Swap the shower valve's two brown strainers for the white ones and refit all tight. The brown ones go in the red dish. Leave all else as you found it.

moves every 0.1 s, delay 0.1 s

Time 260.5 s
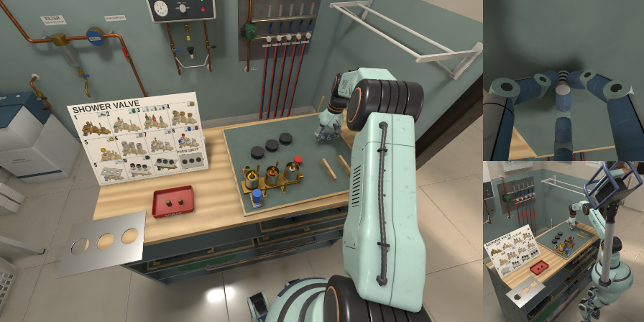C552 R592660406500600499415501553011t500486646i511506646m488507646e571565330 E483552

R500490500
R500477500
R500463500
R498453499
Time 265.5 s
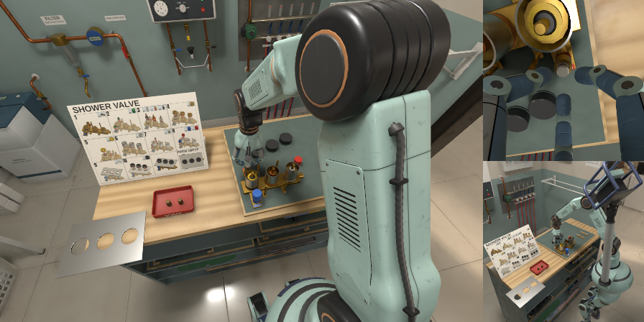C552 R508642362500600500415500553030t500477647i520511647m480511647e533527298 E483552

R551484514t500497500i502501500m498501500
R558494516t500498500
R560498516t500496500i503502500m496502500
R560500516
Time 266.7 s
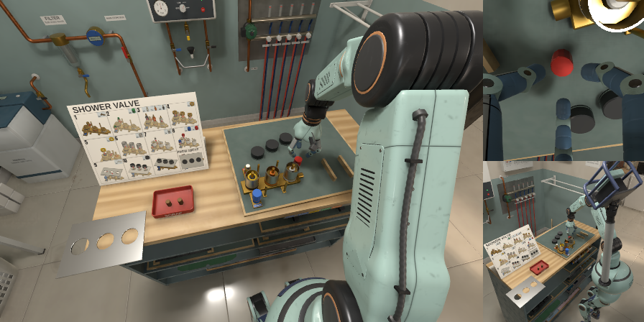C552 R559650375500600499415501553044t500470646i526515647m474515647e553533308 E483552

hold
R500500500
hold
R501505500
R502513500
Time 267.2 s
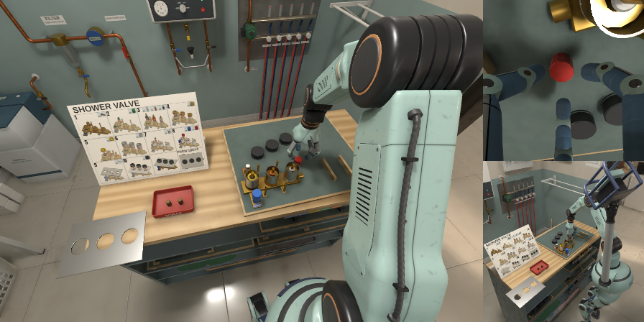C552 R559652375500600499415501553044t500470646i526515647m474515647e553534310 E483552

R503519500
R502520500
R501516500
R500507500
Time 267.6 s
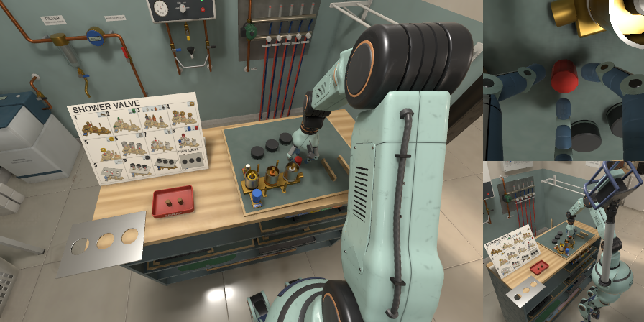C552 R560659375500600499415501553044t500470646i526515647m474515647e554537313 E483552

hold
hold
Rt500505500i495497500m505497500
hold
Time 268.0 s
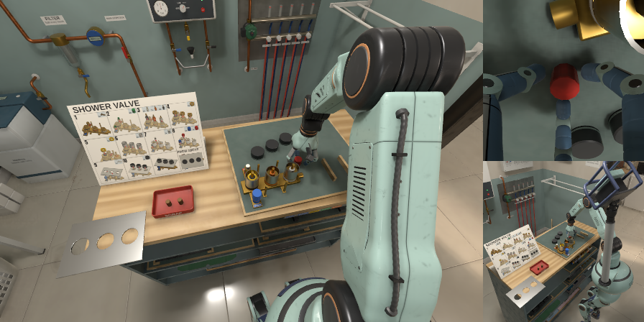C552 R560661375500600499415501553044t500470646i526515647m474515647e554538314 E483552

Rt500505500i495497500m505497500
Rt500505500i494497499m505497499
Rt500505500i495497500m505497500
Rt500505500i495497500m505497500
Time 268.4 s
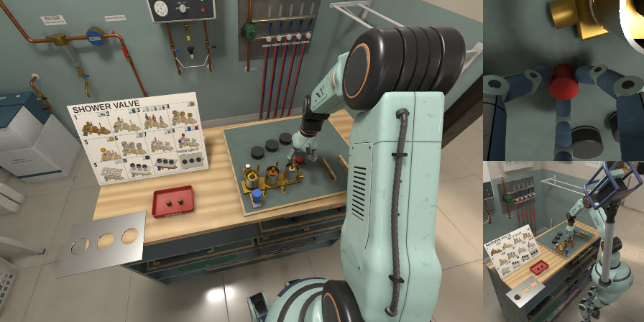C552 R560661375500600499415501553030t500477647i520511647m480511647e554538314 E483552

Rt500502499i497498498m503498498
Rt500506497i490495495m509495495
Rt500511494i484491491m515492491
Rt500513494i483491491m516491491
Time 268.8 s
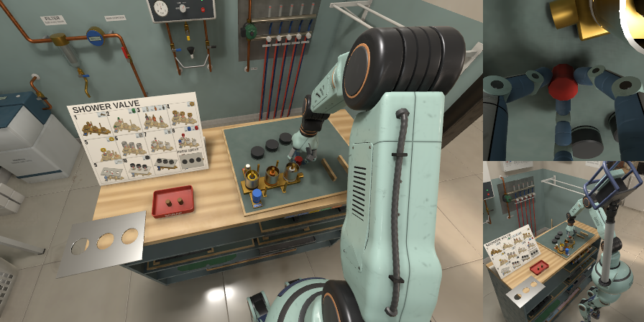C552 R560661375500600499415501553027t500478646i518510646m482510646e554538313 E483552

Rm516492492
hold
hold
Rt500511495
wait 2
R500489500
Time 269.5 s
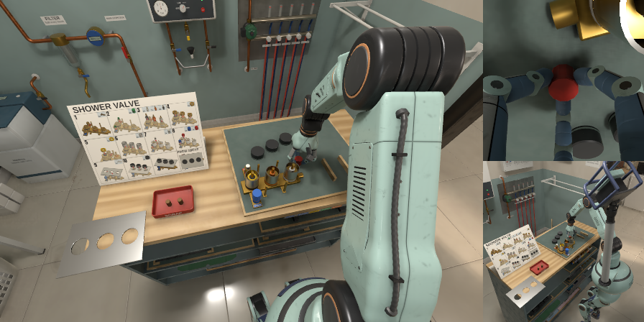C552 R560661375500600499415501553025t500479646i518510646m482510646e554538314 E483552

R500477500
R500462500
R498452500
R490447498
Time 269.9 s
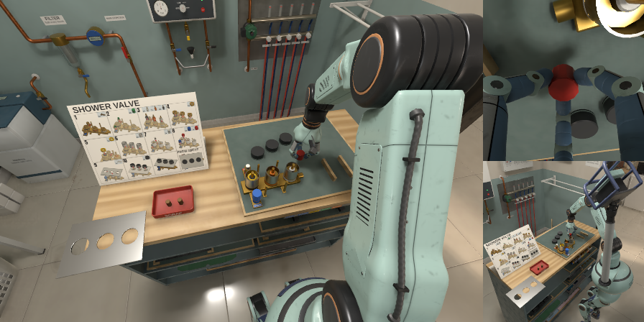C552 R560649375500600500415500553025t500479646i518510646m482510646e553534309 E483552

R478450495
R460469490
R444488486
R437499484
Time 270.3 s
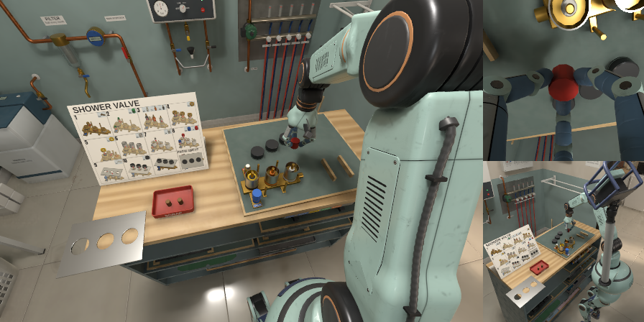C552 R547632372501600500415501553025t500479646i518510646m482510646e549526299 E483552

R436501483
R437501483
R440503484
R453516487
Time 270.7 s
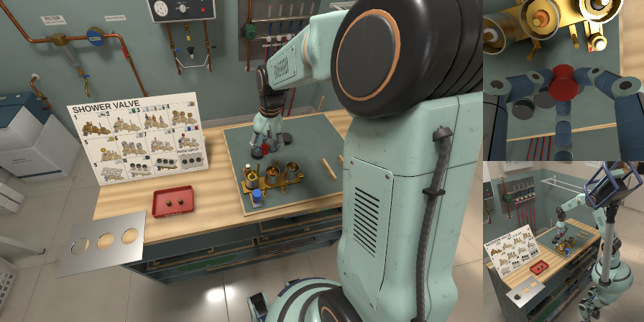C552 R520632365501600500415501553025t500479646i518510646m482510646e540524294 E483552

R468530491
R485531496
R496525498
R501514500
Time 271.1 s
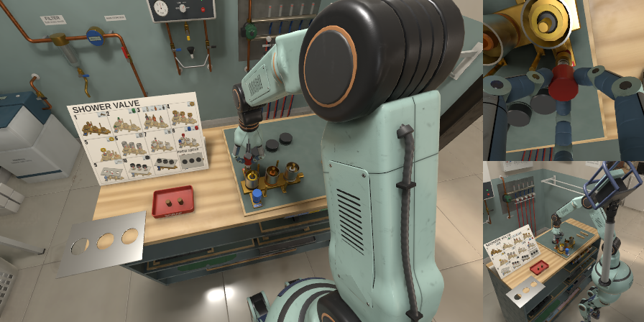C552 R508643361501600499415501553025t500479646i518510646m482510646e533527297 E483552

R501505500
hold
hold
R500504501
R500509501
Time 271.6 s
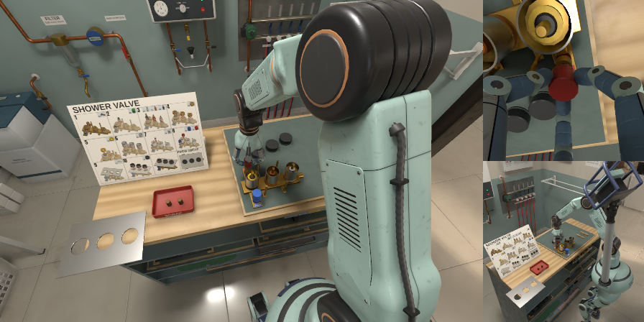C552 R508645361500600499415501553025t500479646i518510646m482510646e533528299 E483552

R500510501
R500510500
R500509500
R500508499
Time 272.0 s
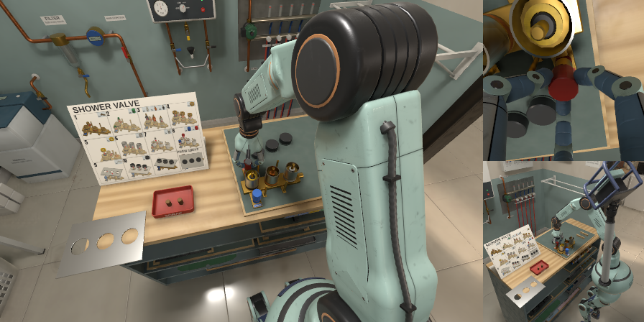C552 R508649362500600499415501553025t500479646i518510646m482510646e532530301 E483552

R500505499
R500502500
hold
hold
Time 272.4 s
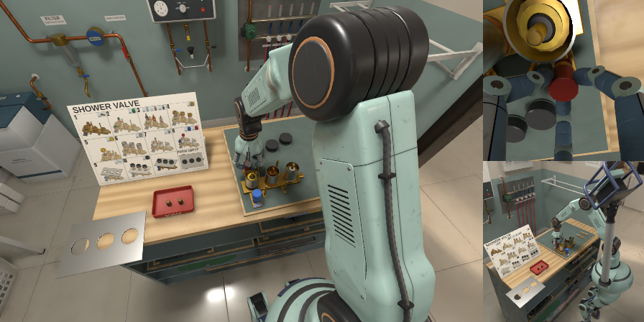C552 R508651362500600499415500553025t500479646i518510646m482510646e532531302 E483552

Rt500506498i492495496m508496497
Rt500500501i499500500m501500500
Rt500498500i502501500m498501500
Rt500496500i503502500m497502500
Ri503502500m497502500
hold
Rt500498500i503501500m498501500
Rt500498500i502501500m498501500
